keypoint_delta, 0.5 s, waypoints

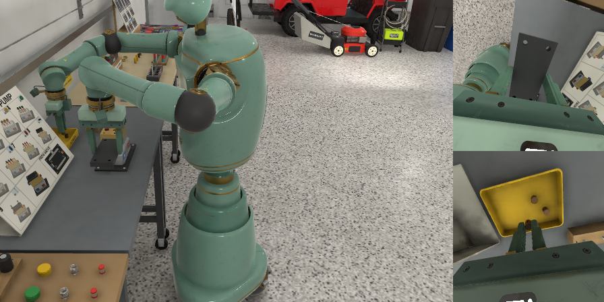R -591 651 1299, 0 100 0, -3 0 100, 13. L -303 514 909, 0 100 0, -100 0 -4, 58. Base. Camera 1567, 2 49 87, 100 -4 0

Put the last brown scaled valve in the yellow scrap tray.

R497529501500499512501499487 L499499500528501502477500499 B500500499
